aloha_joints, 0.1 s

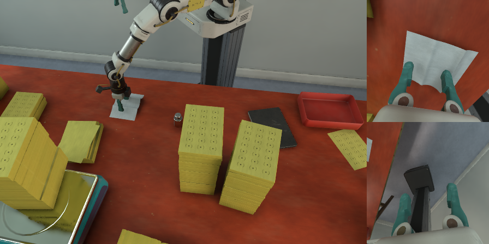R joints -7 6 -16 137 2 38 -11, 339 -222 1036, 0 0 -100, 0 -100 0, 72. L joints -1 79 9 60 -14 42 -33, 563 119 805, 0 0 -100, -73 -68 0, 56. Torso joints 741. Camera 796 901 1693, -35 -48 -80, -80 60 -1
[-0.023, 1.373, 0.165, 1.054, -0.248, 0.729, -0.578, 0.78, -0.124, 0.102, -0.282, 2.383, 0.043, 0.659, -0.191, 1.00, 0.741]

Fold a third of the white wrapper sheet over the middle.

[-0.023, 1.388, 0.165, 1.040, -0.248, 0.728, -0.580, 0.78, -0.124, 0.102, -0.282, 2.382, 0.043, 0.660, -0.191, 1.00, 0.741]
